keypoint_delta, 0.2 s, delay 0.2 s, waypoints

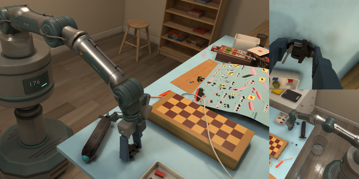R 67 678 631, 20 98 1, 58 -12 80, 65. Camera 697, 5 56 83, 100 -9 0

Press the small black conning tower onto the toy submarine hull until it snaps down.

R500493500503499502498500495
